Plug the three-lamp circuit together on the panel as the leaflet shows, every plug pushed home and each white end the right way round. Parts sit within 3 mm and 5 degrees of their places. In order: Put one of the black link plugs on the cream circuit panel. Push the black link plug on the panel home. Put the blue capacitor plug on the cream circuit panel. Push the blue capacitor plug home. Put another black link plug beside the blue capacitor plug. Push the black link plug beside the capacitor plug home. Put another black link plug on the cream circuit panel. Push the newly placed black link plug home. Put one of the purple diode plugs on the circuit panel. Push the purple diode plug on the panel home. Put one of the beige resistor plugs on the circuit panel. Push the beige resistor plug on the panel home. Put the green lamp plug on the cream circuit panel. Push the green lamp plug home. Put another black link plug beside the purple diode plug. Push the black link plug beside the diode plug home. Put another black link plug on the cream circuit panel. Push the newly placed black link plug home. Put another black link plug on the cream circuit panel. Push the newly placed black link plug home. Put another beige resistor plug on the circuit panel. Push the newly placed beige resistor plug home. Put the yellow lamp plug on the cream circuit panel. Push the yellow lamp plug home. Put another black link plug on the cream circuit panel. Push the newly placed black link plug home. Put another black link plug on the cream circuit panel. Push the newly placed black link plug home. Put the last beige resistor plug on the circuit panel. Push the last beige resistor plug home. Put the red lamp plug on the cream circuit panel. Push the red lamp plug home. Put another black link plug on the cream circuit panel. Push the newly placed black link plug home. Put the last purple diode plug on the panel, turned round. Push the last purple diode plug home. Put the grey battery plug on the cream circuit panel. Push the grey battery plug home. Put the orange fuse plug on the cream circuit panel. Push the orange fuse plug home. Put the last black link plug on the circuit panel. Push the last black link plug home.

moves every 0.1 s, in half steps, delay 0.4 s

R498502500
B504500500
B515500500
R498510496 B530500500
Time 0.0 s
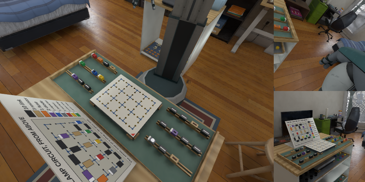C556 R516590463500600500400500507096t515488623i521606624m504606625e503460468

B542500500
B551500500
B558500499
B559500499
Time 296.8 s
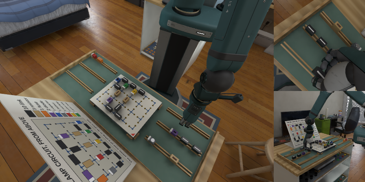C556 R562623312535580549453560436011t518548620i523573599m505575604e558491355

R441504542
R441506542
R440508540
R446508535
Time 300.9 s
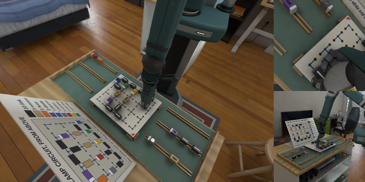C556 R527635335534580550455560434018t516540623i523572599m505574604e534495359

hold
Rt501499500
Rt501500500
hold
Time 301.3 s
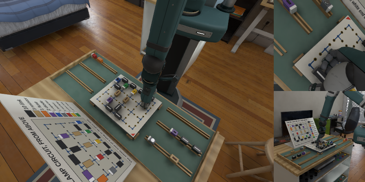C556 R527635335534580550455560434027t515531625i523573599m505574604e534495359

hold
R500508500
R500504500
R500500500
R500496500t500502500
R498494496t500504500
R493496491t500505500
R488502481
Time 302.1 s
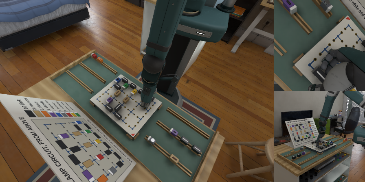C556 R527634335534580550455560434027t515531625i523573599m505575604e534494360

R483506476t500503499
R485508478
R488508481
R493508491
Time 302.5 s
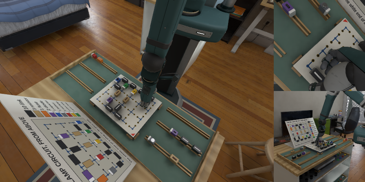C556 R525632332534580550455561435023t515536625i523573599m505575604e534493360

R498510496
R500512500
R500514500
R500514500
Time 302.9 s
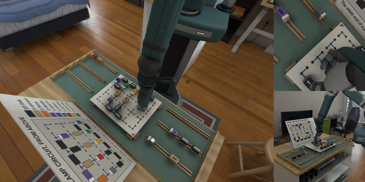C556 R523632329534580550455561435021t515538624i523573599m505575604e533495360

R500514500t500501500
R500516498t501504499
R500518498t501508498
R502520500t502511497
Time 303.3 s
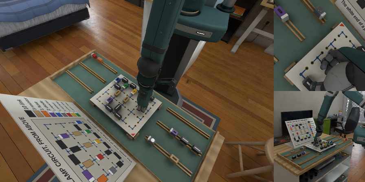C556 R523633329534580550455561435022t515537624i523573599m505575604e533496359

R502520502t503513496
R500520502t504513496
R500520500t504513496
hold
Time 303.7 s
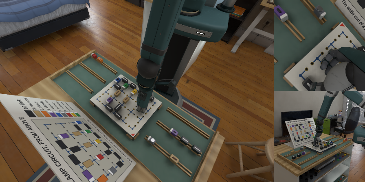C556 R523634328534580550455561435022t514537624i523573599m505575604e533497358

Rt504510497
hold
hold
hold
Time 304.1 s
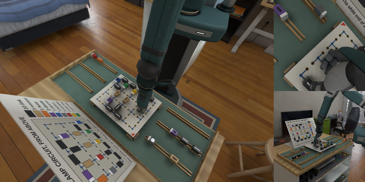C556 R523635328534579550455561435022t515537625i523573599m505575604e532497358

R500514500
R500508500t503511497
R500502498t503506498
R500492498t502505499
R500484500t500502499
R502478500t498501500
R501480496
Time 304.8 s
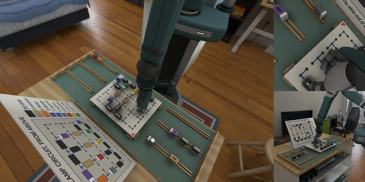C556 R523634328534579550455561435019t516539624i523573599m505575604e532497358

R504486487
R507492479
R512496468
R517502458
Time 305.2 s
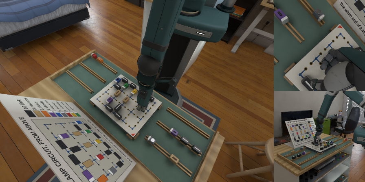C556 R523628328534580550455560434016t516543623i523573599m505575604e534493361

R524508449
R527510440
R528508434
R528508430
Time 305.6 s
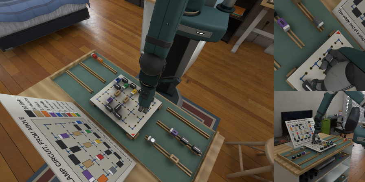C556 R525625322534580550455560434015t516543623i523573599m505575604e537493360

R528508430
R528510430
R526510430
R525508428
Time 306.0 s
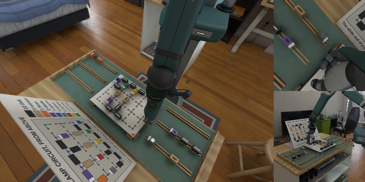C556 R531626309534579550455561435015t516543623i523573599m505575604e541498354

R526506430
R528506432
R528506434
R527506440
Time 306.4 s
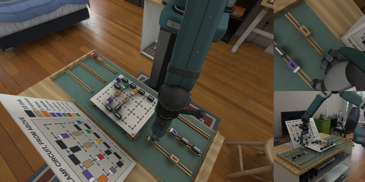C556 R537626293534579550455561435015t516543623i523573599m505575604e545506347

R522510449
R517514458
R510522468
R507530479
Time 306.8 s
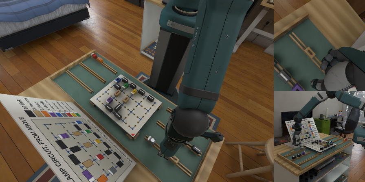C556 R543625278534579550455561435015t516543623i523573599m505575604e549515342

R505536489
R501538496
R500534500
R500528502
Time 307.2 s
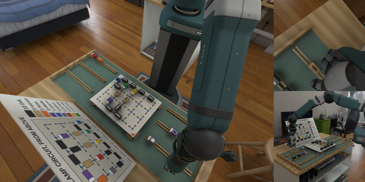C556 R546628269534579550455561435015t516543623i523573599m505575604e551524339

R500520500
hold
R500510500
hold
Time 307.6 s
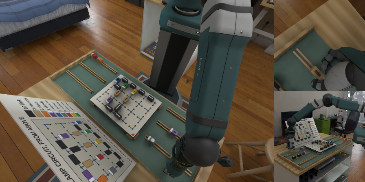C556 R547633269534579550455561435015t516543623i523573599m505575604e551528338

hold
Rt499496500
Rt500496501
Rt500495501
Rt500495501
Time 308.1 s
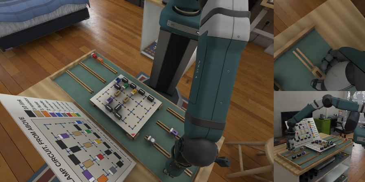C556 R547635269534580550455560435016t516543623i523573599m505575604e551528337

hold
hold
hold
hold
hold
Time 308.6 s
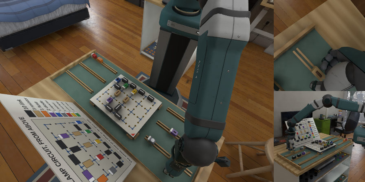C556 R547635269534580550455560435022t515536624i523573599m505575604e551528337

R500510500
R500512500
R498516500
R498518498
R500522498
R500522500
R500520500
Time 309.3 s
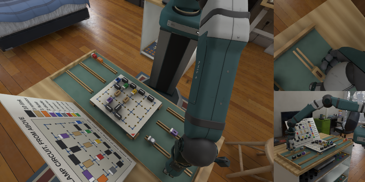C556 R547636269534580550455560435023t515536624i523573599m505575604e551529337

R500518502
hold
R502510502
hold
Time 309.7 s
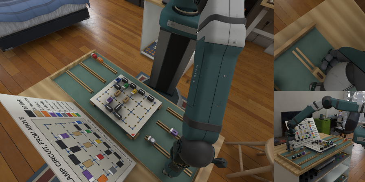C556 R547638268534580550455561435023t515536624i523573599m505575604e550532337

R500508502
hold
hold
hold
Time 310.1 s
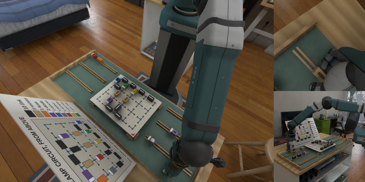C556 R547639269534580550455561435023t515536624i523573599m505575604e551532337

Rt501509497
Rt501510497
Rt501510497
Rt502509496
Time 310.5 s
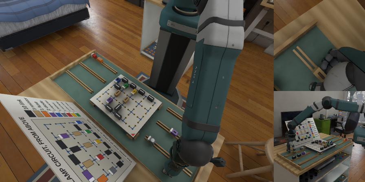C556 R547639269534580550455561435023t515536624i523573599m505575604e551532337

Rt502509496
Rt502509496
Rt502509496
Rt502509495m500499500
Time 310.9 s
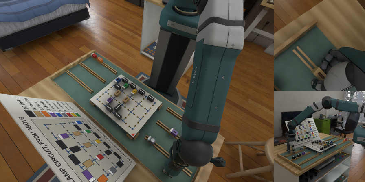C556 R547639269534580550455560435013t517546621i523573599m505575604e551532337

Ri500499500
hold
Rt502508496
hold
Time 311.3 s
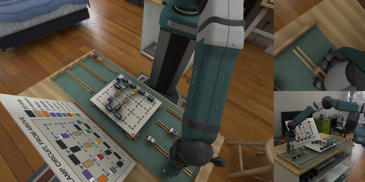C556 R547639269534580550455560435011t517549620i523574599m505575604e551532337

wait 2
R500506500
R500504500
R502500500
R500494500
R500490500
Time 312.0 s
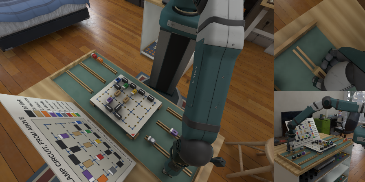C556 R547639269534580550455560434011t518549620i523574599m505575604e551532337

R498486502
R498482502
R498480500
R496478502500498500500
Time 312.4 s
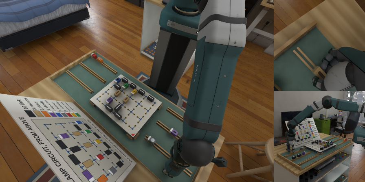C556 R547637269534580550455560434011t518549620i523574599m505575604e551530337

R495478505500496500500
R493480507500492500500
R489484509500488500500
R484488514502486500500
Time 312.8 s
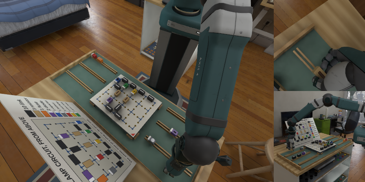C556 R547631269534580550455560434011t518549620i523574599m505575604e551525338

R478492517502482500500
R474498519500478500500
R472502522500474500500
R471506524500472500500
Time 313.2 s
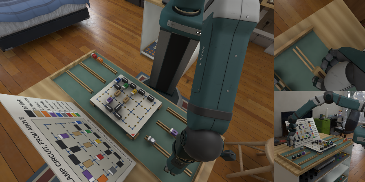C556 R544625271530580553460560431011t518549620i523574599m505575604e550520340

R467506526500470500500
R464506531500468500500
R464506533500466500500
R464506531500466500500
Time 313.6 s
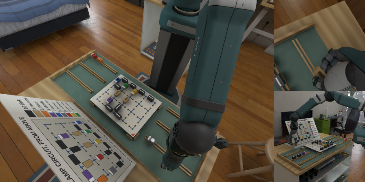C556 R538624276519580557474560424011t518549620i523574599m505575604e547516342

R462508531500466500500
R462510533502466500500
R462508533502468500500
R464506531500466500500
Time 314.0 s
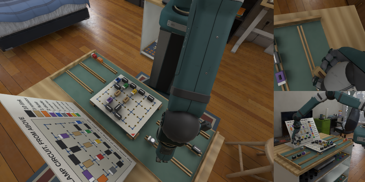C556 R529623283504580560494560420011t518549620i523574599m505575604e543513344

R464506531500466500500
R462508531500466500500
R462508531500468500500
R464508533502468500500
